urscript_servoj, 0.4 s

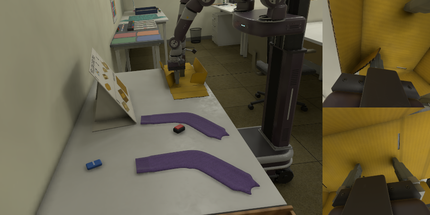R joints -13 76 -2 91 0 15 13, 472 -97 15, 0 0 -100, 0 -100 0, 92. L joints -14 68 22 59 0 31 -76, 520 78 25, 0 0 -100, -100 0 0, 0. Torso joints 778. Base. Camera 673 1447 556, -3 -89 -45, -99 8 -8
servoj([-0.2203, 1.3331, -0.0428, 1.5834, -0.0029, 0.2644, 0.2265]) # right
rq_move(5) # right
servoj([-0.2363, 1.1934, 0.3909, 1.0228, -0.0014, 0.5339, -1.3295]) # left
rq_move(255) # left
set_torso([0.778])
set_base([0.000, 0.000, 0.0000])

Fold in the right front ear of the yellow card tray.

servoj([-0.2206, 1.3650, -0.0398, 1.5585, -0.0042, 0.2527, 0.2228]) # right
servoj([-0.2428, 1.2191, 0.3697, 0.9901, 0.0030, 0.5616, -1.3270]) # left
set_torso([0.777])
